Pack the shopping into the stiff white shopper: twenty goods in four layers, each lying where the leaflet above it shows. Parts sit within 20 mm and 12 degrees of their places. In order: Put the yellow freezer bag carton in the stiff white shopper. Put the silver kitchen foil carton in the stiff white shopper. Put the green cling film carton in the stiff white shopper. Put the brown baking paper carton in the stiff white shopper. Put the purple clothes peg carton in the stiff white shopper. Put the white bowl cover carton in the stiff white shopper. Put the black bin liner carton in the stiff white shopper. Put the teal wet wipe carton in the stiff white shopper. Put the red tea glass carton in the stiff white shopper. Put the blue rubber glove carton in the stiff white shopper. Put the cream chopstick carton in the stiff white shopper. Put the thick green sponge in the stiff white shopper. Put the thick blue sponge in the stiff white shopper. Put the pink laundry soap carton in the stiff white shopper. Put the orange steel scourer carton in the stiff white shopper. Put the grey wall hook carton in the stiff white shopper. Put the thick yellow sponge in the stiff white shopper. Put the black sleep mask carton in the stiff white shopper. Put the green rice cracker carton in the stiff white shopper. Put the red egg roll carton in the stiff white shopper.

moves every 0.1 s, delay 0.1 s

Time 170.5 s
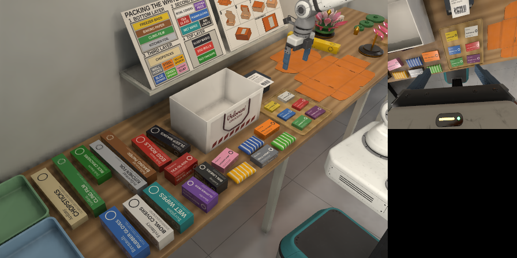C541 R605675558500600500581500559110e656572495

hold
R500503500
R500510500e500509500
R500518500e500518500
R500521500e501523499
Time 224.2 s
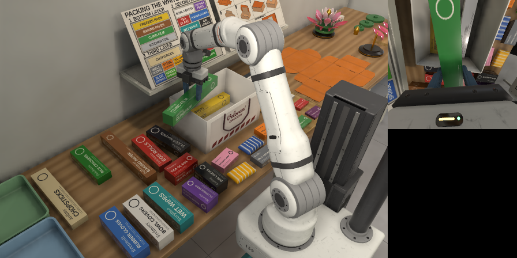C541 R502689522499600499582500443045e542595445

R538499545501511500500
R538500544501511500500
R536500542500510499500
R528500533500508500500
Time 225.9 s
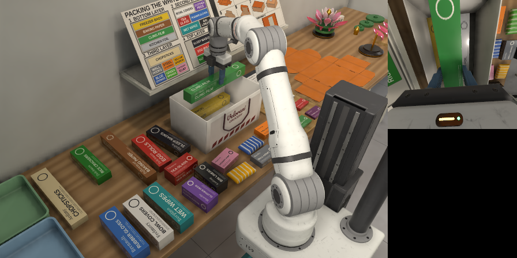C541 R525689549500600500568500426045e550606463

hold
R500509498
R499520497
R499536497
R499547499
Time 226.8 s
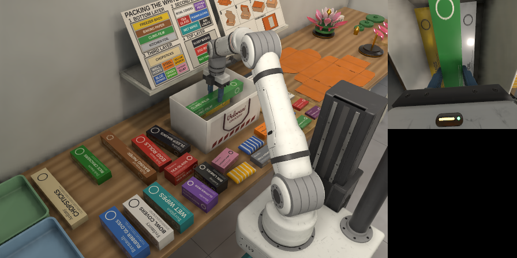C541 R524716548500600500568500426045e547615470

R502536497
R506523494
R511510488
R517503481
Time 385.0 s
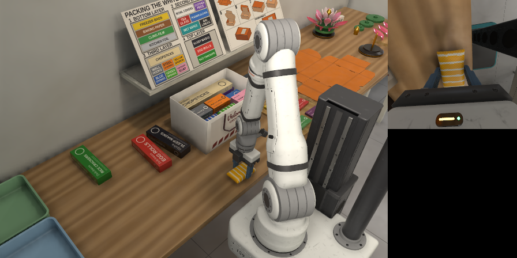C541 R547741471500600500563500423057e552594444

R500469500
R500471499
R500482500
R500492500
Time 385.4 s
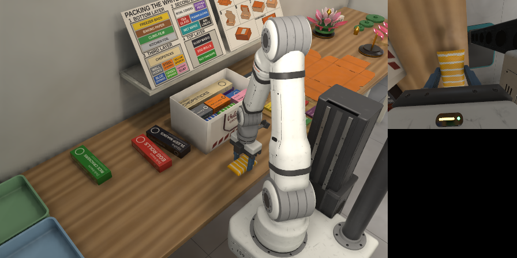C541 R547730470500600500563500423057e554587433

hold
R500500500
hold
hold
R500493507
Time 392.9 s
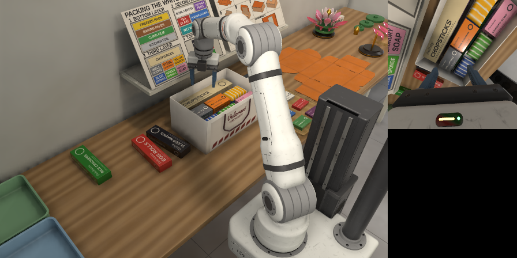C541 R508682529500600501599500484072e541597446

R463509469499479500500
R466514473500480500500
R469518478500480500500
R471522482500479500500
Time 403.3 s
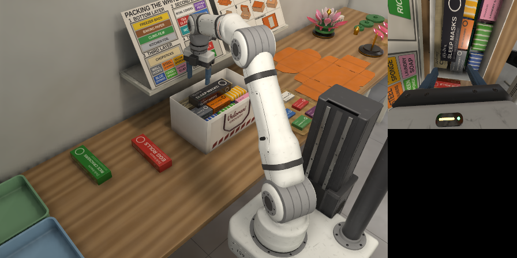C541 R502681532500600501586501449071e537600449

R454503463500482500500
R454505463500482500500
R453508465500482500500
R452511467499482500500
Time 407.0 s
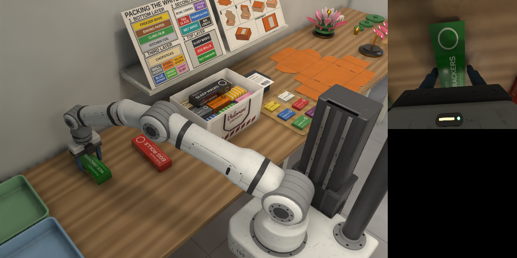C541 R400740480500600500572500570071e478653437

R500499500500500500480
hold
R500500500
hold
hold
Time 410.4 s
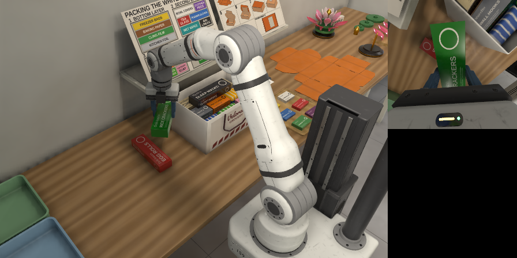C541 R477692498499600500599500487058e529593433

R548496537500517499500
R547498538501517500500
R546499539501517500500
R546500539500517500500
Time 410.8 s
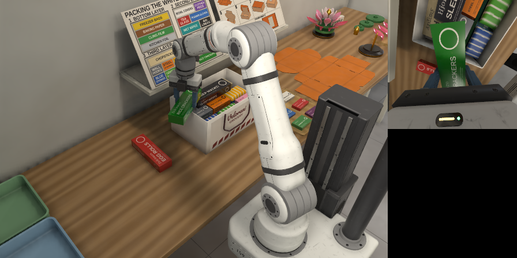C541 R496691512499600500593500463058e537593438

R546500539500517499500
R546500539500517499500
R546499538501516499500
R544500538501516500500
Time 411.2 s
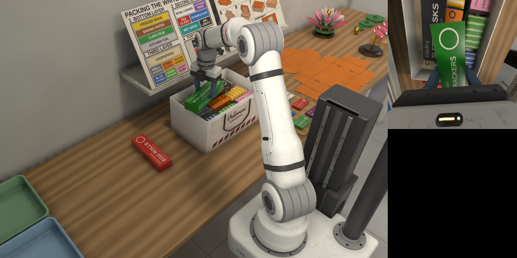C541 R515691528500600500581500442058e543597447

R535500531500513500500
R525500521500509500500
R513499511501505500500
R506499505
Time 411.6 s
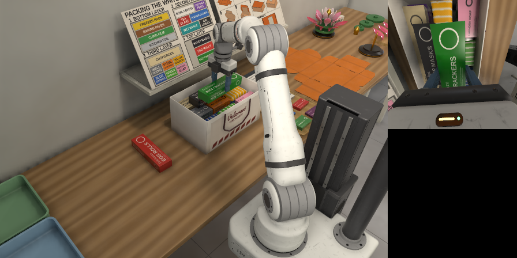C541 R530691541500600500569500428058e548602455

hold
hold
hold
hold
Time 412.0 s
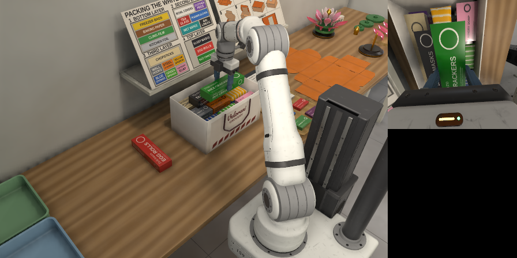C541 R531691542500600501568501427058e549602455

R500509499
R499519498
R499525499
R497523501
R492515508
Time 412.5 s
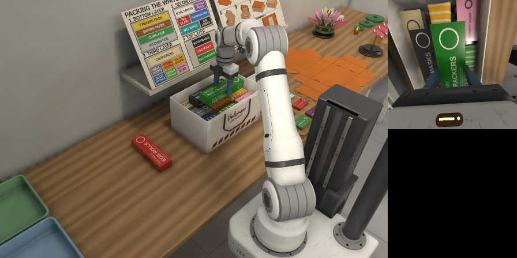C541 R531697542500600500568501427058e549604457

R486506515
R483500518
R484499517
R490499511500500500500
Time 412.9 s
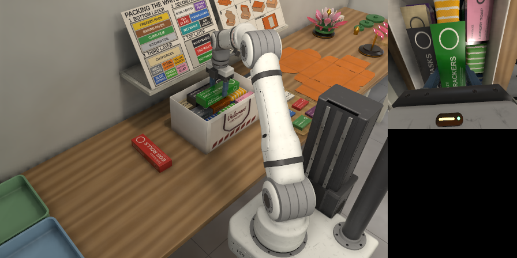C541 R526701546500600500568500427058e546609462

hold
R504499495
R512499486
R521502477
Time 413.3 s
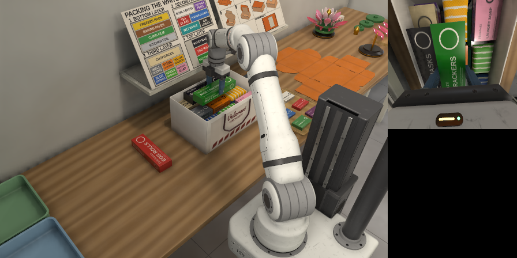C541 R524701549500600500568500427058e545611463

R526506472
R524510474
R518512480
R509513489
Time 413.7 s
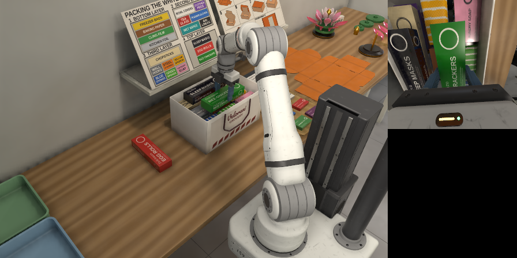C541 R533703539499600501568501427058e549604457

R503512496
R500508500
R500504501
R500501500
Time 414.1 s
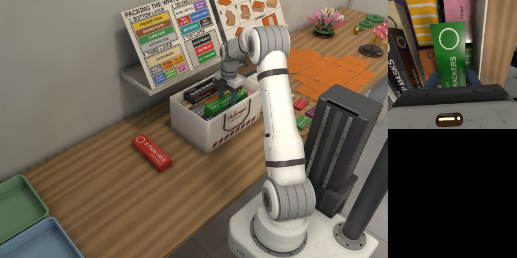C541 R536708536500600500568500427058e550603457

hold
hold
R500501500500500500514
R500501500500500500509
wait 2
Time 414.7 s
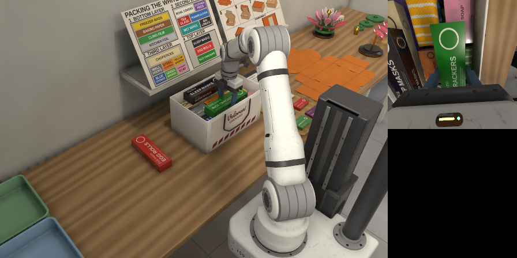C541 R536708537499600500568501427063e550604457

hold
hold
R500494500
R500485500
R497472501
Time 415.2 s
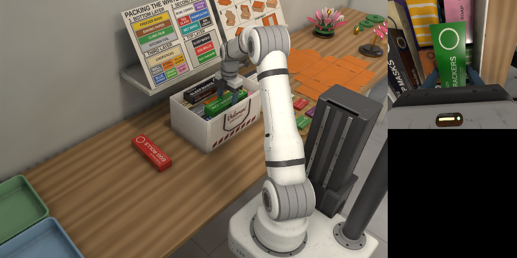C541 R536707537500600500568501427067e550603457

R493462504500499500500
R484458502500495500505
R472462496500490499500
R462472488500485499500
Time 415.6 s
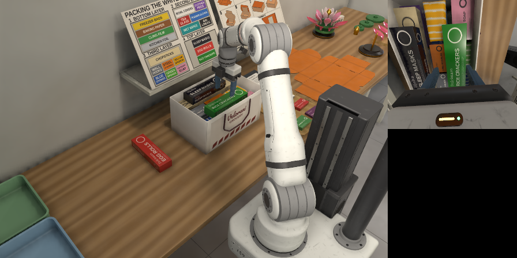C541 R532692537500600500571501430069e550600453

R457484481500481500500
R457495477499480500500
R458500475499479500500
R458503475500479500500
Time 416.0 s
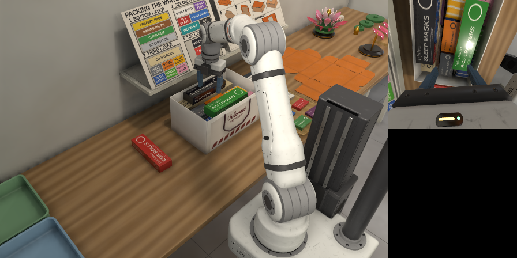C541 R515687530500600500587500450072e544597447

R459505476500479501500
R460507477500479501500
R461511477500479500500
R463514478500479500500
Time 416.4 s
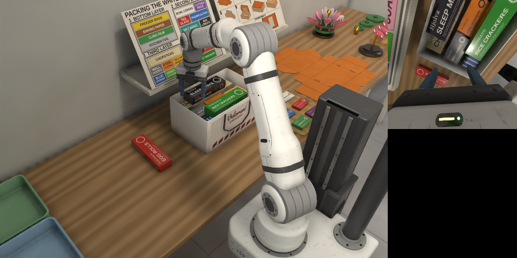C541 R498689520500600500598500478072e537596443

R464517478500479500500
R465520480499479500500
R466523480499479500500
R467526481500479501500
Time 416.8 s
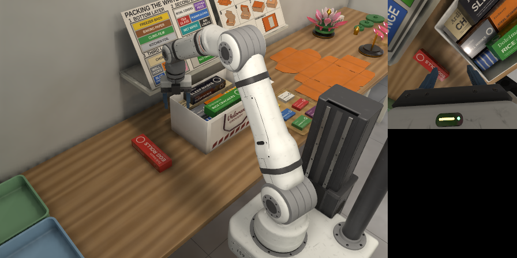C541 R482698510501600500599499511072e528598441

R469529481500479501500
R470532482500479500500
R471534483500480500500
R471535483500480501500
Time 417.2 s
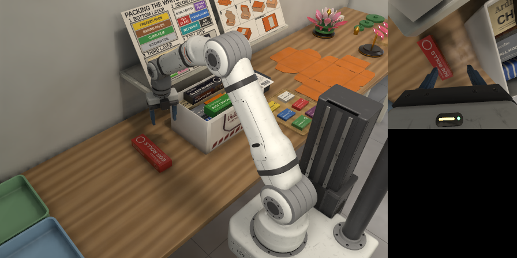C541 R471709504501600500593499536072e522602442

R472536483500479501500
R475532486500481500500
R481524489500486500500
R488514493500492500500
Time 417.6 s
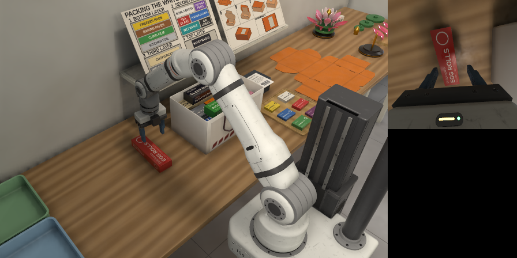C541 R460722498500600500580499560072e513608443

R494507496500496501500
hold
R500501500
R501500500500500500500
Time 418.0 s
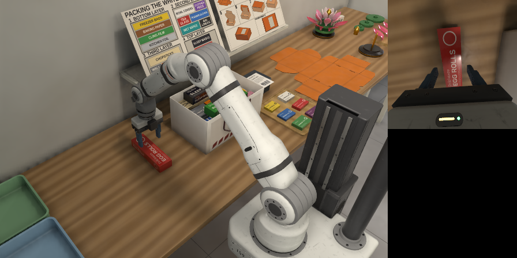C541 R458725497500600500577500564072e510611443

hold
hold
R500509500
R500519500
R500529499
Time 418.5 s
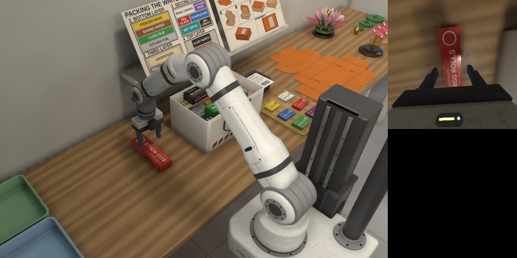C541 R458726497500600500577500564072e510611444

R500530499
R500527499
R500521500
R500512501500500500500
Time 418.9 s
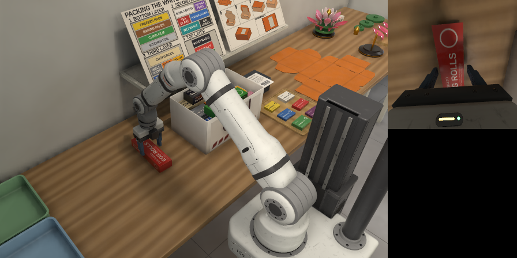C541 R458738496500600500577500564072e506617447

R500504500
hold
R500499499500500500480
R500500500
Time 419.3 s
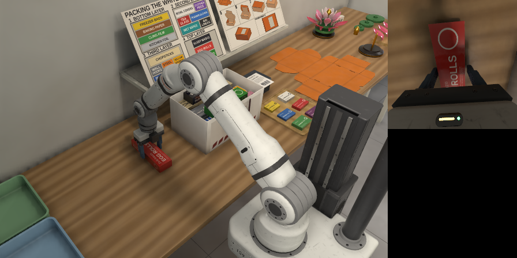C541 R458741496500600500577500564072e506619448

hold
hold
hold
hold
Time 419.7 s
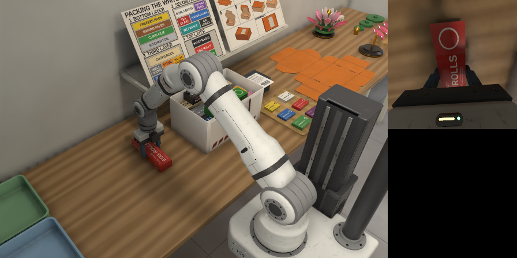C541 R458741496500600500577500564058e506619448

R500497500
R500486500500500500492
R500473500
R500465500
R500467500
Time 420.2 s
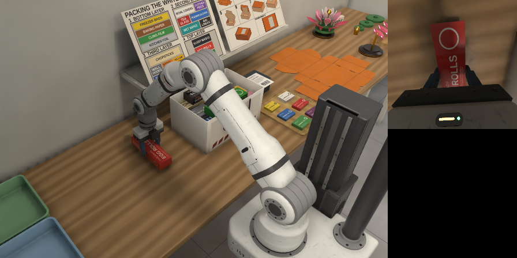C541 R458736496500600500577500564058e507616446

R500479500
R500491500
hold
hold
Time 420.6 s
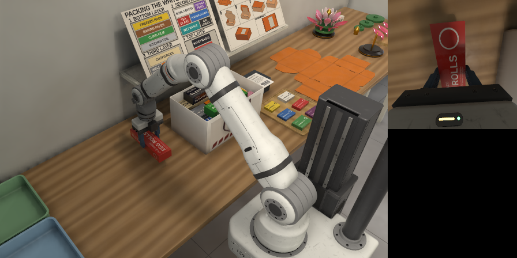C541 R458727496500600500577500564058e510611444

hold
R505491498500503500500
R510480497500507500500
R518465495500513500500
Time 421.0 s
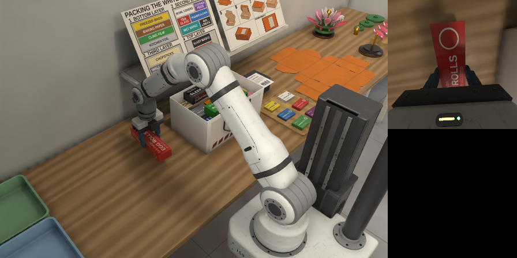C541 R460723496500600500579500561058e512609442

R524456493500517500500
R528452494500519500500
R530452497500520500500
R530457501500520499500
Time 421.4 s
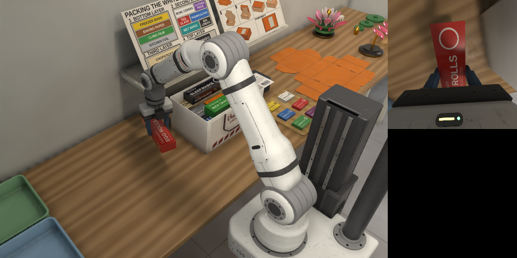C541 R469707494499600500591500542058e520600437

R530461505500520499500
R530466509500520500500
R530469513500521500500
R531474517499520500500
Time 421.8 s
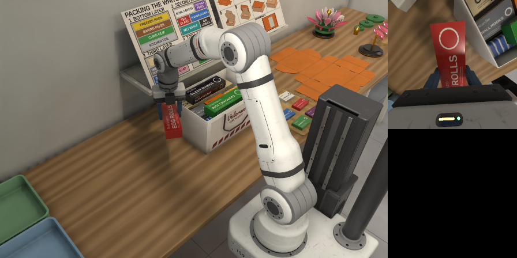C541 R481692496499600500599500515058e531592431

R531478521500520499500
R531483525500520499500
R531487528500521500500
R531492532500521500500
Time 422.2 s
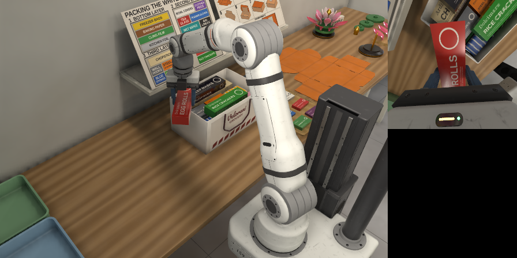C541 R494684505500600500599500487058e537589431

R531497536500520500500
R531502541500520499500
R531506544500520500500
R531509547501520500500
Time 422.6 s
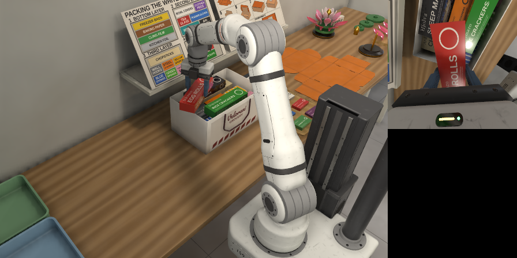C541 R506683520500600499591500459058e541592438

R531512548501519500500
R530513548501519499500
R528513546500518499500
R523510537500514500500
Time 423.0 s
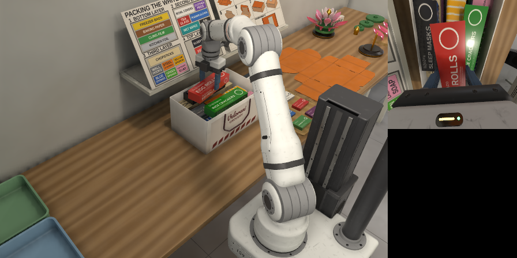C541 R519688539500600500577500436058e543601452

R516507526501510500500
R508504514
R503501506501502500500
R501500502500501500500
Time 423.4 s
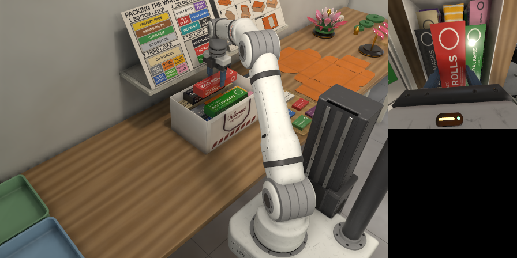C541 R524691548500600500568500427058e545608461

R500499500
hold
hold
hold
